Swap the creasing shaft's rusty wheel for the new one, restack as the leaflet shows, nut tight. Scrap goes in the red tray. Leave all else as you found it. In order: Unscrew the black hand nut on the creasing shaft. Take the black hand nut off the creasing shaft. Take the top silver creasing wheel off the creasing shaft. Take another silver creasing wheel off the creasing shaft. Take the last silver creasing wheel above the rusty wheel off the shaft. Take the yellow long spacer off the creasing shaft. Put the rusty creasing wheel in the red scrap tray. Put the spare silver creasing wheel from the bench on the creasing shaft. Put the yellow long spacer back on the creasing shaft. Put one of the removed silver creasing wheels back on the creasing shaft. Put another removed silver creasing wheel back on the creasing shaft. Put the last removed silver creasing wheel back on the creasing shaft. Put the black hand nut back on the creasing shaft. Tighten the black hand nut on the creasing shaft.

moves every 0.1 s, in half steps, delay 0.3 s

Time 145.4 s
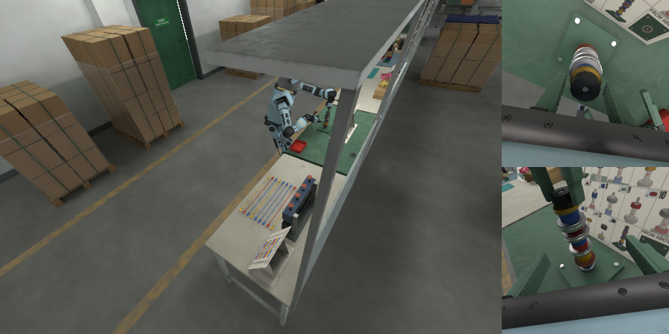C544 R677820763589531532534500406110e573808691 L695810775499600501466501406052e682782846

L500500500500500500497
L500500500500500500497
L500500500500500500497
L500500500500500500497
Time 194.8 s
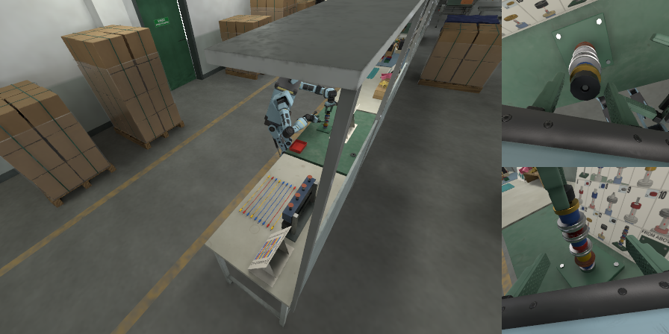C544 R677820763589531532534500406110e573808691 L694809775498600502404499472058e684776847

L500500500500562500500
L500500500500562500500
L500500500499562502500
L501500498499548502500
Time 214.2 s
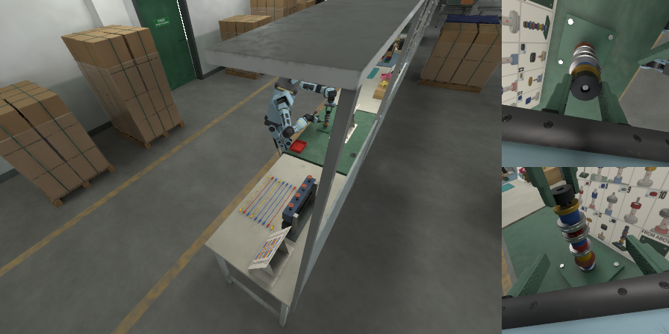C544 R677820763589531532534500406110e573808691 L695809775499600503413498550039e685772848

L500500500502418501500
L500500500502416501500
L500500500502418501500
L500500500500418500500
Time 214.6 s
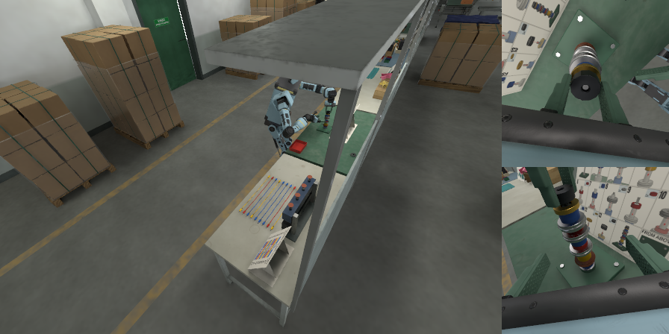C544 R677820763589531532534500406110e573808691 L695809775499600502400499506039e684774848

L500500500499418502500
L500500500500418500500
L500500500500530500500
hold
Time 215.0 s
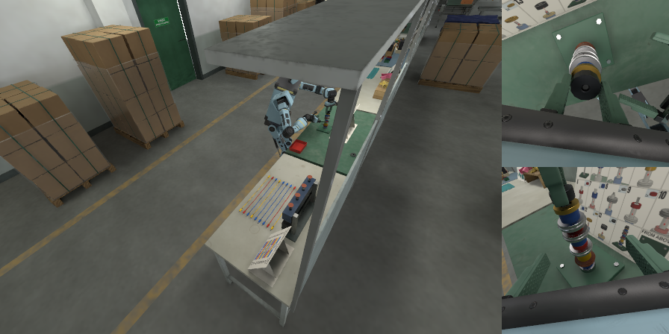C544 R677820763589531532534500406110e573808691 L695809775498600501410499456039e684776848

hold
hold
hold
L500500500500500500519
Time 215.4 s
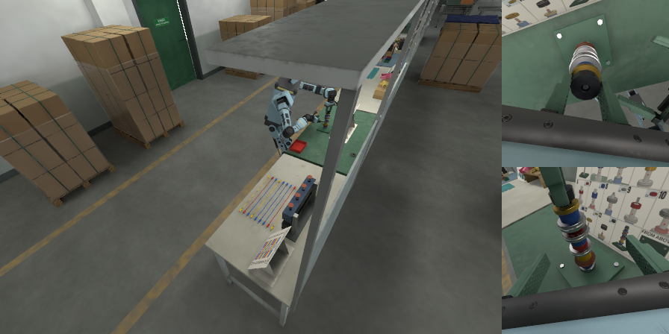C544 R677820763589531532534500406110e573808691 L694809775499600501408499461039e684776847

hold
hold
hold
hold
hold
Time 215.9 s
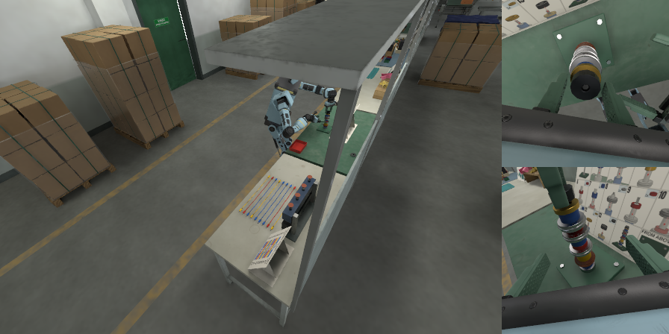C544 R677820763589531532534500406110e573808691 L694809775499600502408500461058e684776847

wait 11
L500500500500514500500
L500500500500538500500
L500500500500556500500
L500500500499562502500
L501500498499562502500
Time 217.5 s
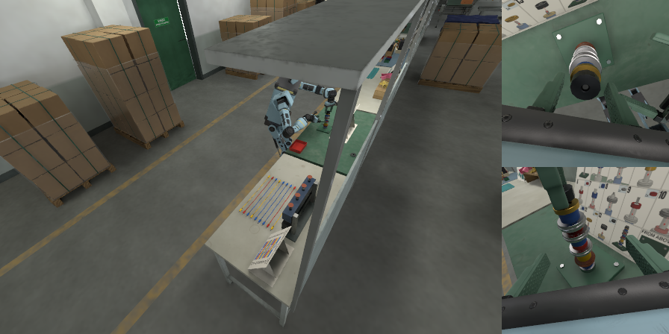C544 R677820763589531532534500406110e573808691 L694809775499600502405499468058e684776847

L503500499500562500500
L500500500500548500500
L500500500500524500500
L500500500
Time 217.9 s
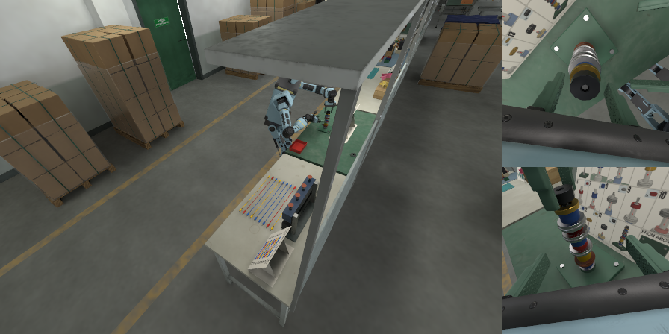C544 R677820763589531532534500406110e573808691 L695809775499600502401498513058e684775847

hold
hold
hold
hold
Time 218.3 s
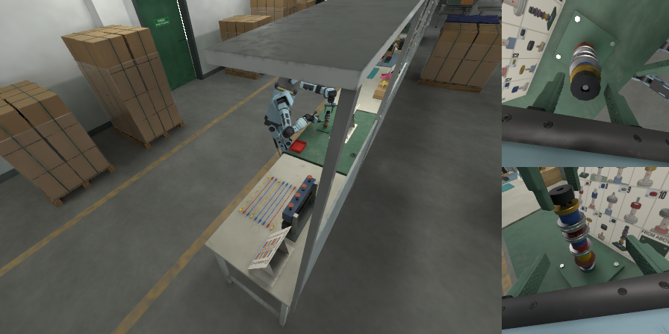C544 R677820763589531532534500406110e573808691 L695809775499600502404499529058e684774848

hold
L500500500500500500492
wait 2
L500500500500500500492
hold
L500500500500500500492
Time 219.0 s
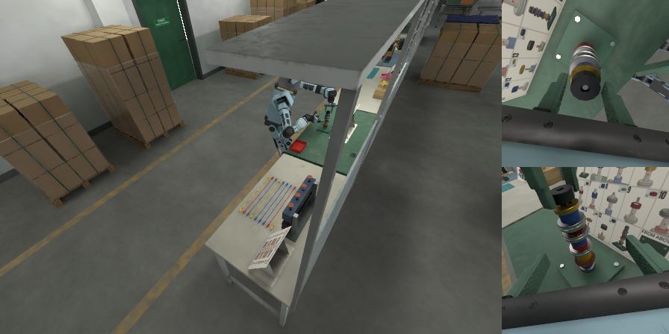C544 R677820763589531532534500406110e573808691 L695809775499600502404499529050e684774848

hold
L500500500500500500492
hold
hold
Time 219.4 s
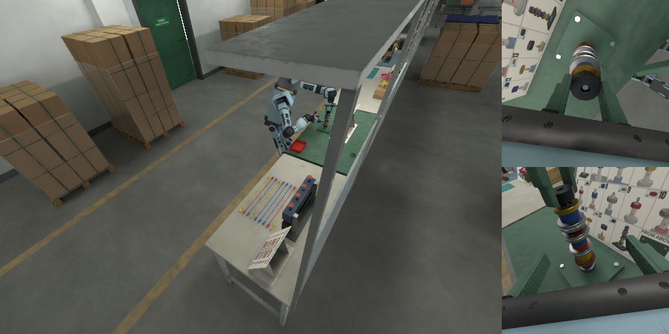C544 R677820763589531532534500406110e573808691 L695809775499600502404499529039e684774848

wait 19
L500500500500496500500
L500500500500486500500
L500500500500480500500
L500500500500478500500
L500500500500478500500
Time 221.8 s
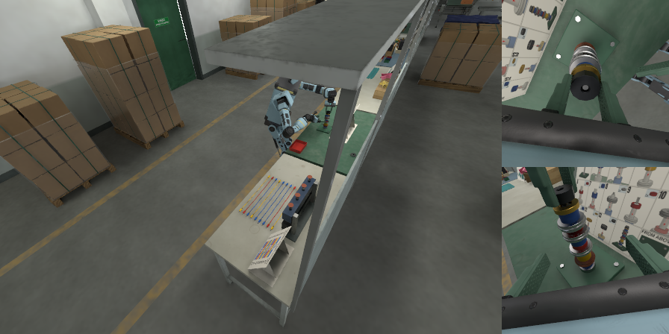C544 R677820763589531532534500406110e573808691 L695809775499600502403499525038e684775848

L500500500500478500500
L500500500500478500500
L500500500500478500500
L500500500500478500500
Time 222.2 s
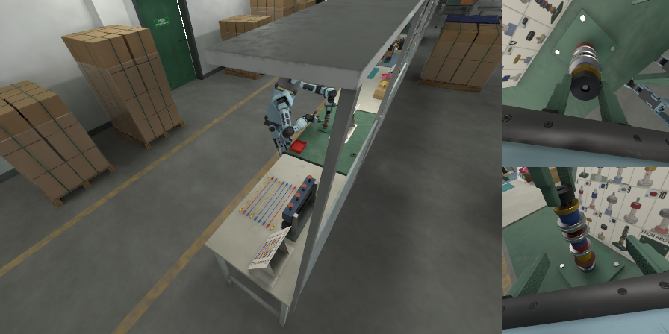C544 R677820763589531532534500406110e573808691 L695809775499600502400499509038e684775847

L500500500500478500500
L500500500500478500500
L498500499500478500500
L498500499500480500500
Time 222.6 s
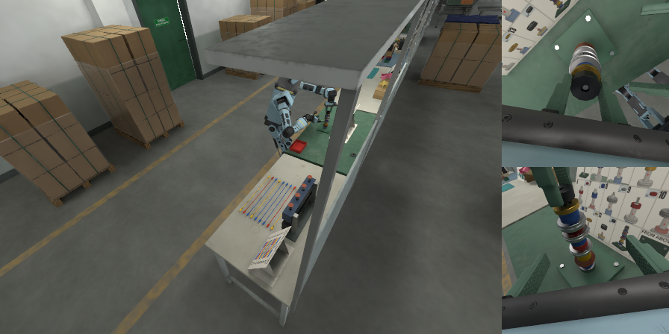C544 R677820763589531532534500406110e573808691 L695809775499600502400499492038e684776847

L500500500500480500500
L500500500500478500500
L500500500501478498500
L500500500501478498500
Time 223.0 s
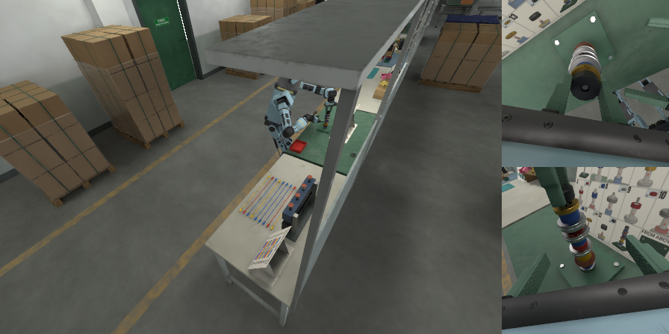C544 R677820763589531532534500406110e573808691 L694809775498600501403499477038e684777847

L500500500500478500500
L500500500500478500500
L500500500500478500500
L500500500500480500500
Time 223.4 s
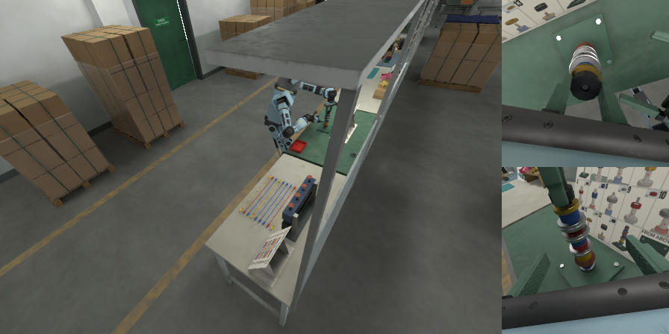C544 R677820763589531532534500406110e573808691 L694809775499600501408499461038e683778847

L500500500500480500500
L500500500500478500500
L500500500500478500500
L500500500500484500500
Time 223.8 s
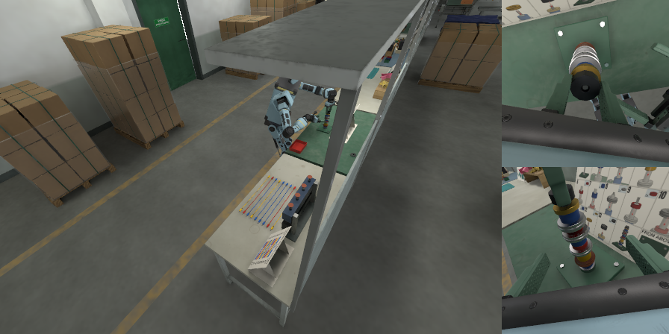C544 R677820763589531532534500406110e573808691 L694809775499600501415499447038e683778847

L500500500500492500500
hold
hold
hold
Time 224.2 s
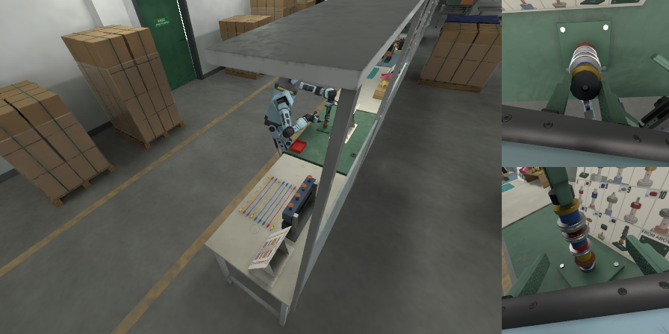C544 R677820763589531532534500406110e573808691 L694809775498600501422499437038e683779847

hold
L500498500
Le505488504
L500496500
hold
L500496500e503490503
Le502486505
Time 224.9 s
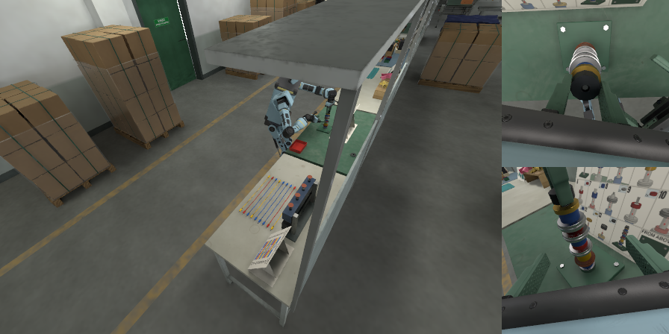C544 R677821763589531532534500406110e573808691 L694809775498600501422499437038e684777847

L500496500
hold
Le505490504
L498498499
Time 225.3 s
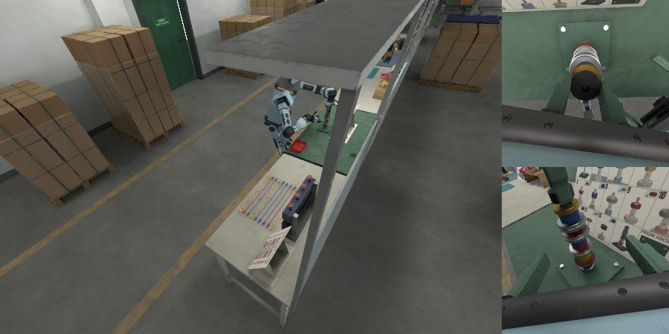C544 R677820763589531532534500406110e573808691 L695808775498600501422499437038e684775848

L500494500
hold
hold
hold
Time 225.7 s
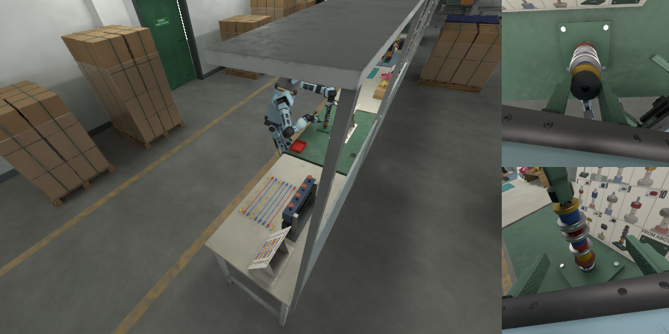C544 R677820763589531532534500406110e573808691 L694808775498600501422499437038e685774848

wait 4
L500502500
L500504500
L499504502
L499504502
L500504500
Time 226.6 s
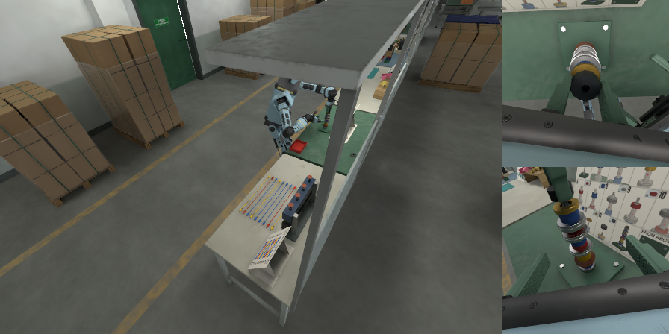C544 R677820763589531532534500406110e573808691 L694808775498600501422499437038e685774848

hold
hold
L498500499500500500520
hold
